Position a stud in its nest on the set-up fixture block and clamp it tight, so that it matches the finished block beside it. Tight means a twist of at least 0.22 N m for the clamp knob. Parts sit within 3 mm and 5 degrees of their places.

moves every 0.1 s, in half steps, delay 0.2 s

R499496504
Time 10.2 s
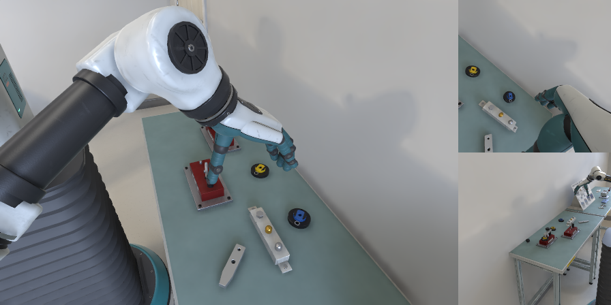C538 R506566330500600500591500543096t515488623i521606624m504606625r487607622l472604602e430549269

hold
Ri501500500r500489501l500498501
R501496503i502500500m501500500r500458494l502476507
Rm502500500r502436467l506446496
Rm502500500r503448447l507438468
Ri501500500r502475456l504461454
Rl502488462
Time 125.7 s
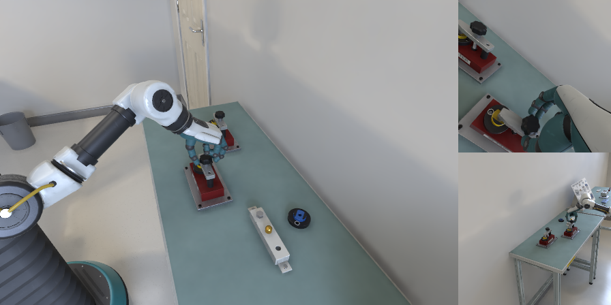C538 R484607384500600499584500554035t515521625i524571625m506572625r490541561l479540555e406582322

Ri500501501r500499503
Rl500500502
Rr500501501l500500502
Rt500512500i500488500m500489501r500501502l501499503
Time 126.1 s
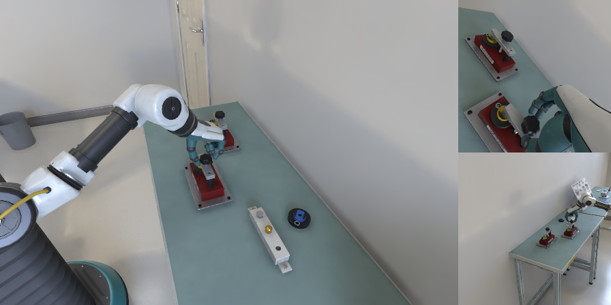C538 R484606385500600500576500565036t515521625i524572626m506572625r490539564l478540557e407581319

R498498499500502500500
R498498499500508500500t500508500i500492499m500490500
R497498501500516500500t500508497m500497497
R497500501500536500500t501520493i498491496m500492495r500500497l500500498
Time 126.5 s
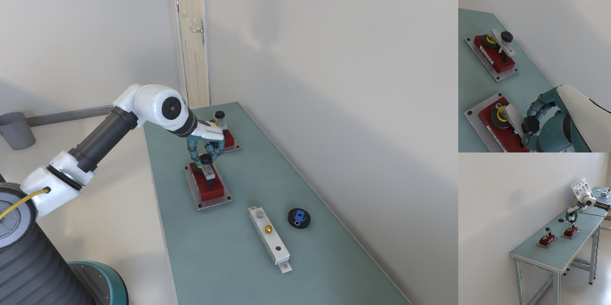C538 R484606385500600500577499564027t515524626i525566627m506567627r490540566l479539560e407581319

R498498499500560500500t503530489i497486495m499487493
R498496499498578499500t504532489i497484495m499486494r500500497l501500497
R498496499498586499500m499486494r500500497l501501497
R498496499498586499500r500500497
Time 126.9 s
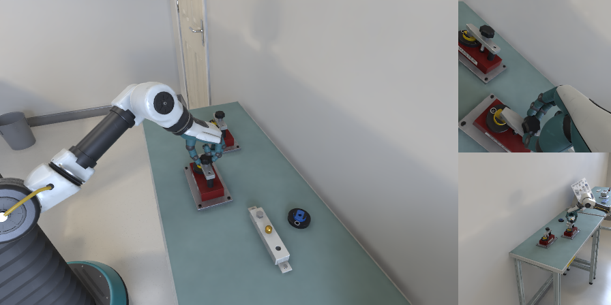C538 R484606385500600501594500533026t515526624i524566626m506567625r490540564l479539558e403585327

R497496498498586499500r500500497l500500498
R497496498498584499500r500500497l500500498
R497496498498580499500
R498496496500574500500r500501497l500501498
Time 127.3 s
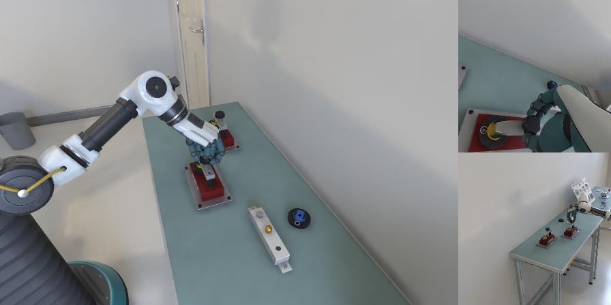C538 R484606385500600500597500476026t514526624i525566626m506567625r490540560l479539555e399585344

R496496495500572500500
R494496494499572502500t508531489m499485494l500501498
R494496494497574501500
R494496494497574501500t510531489m499484494r499501499
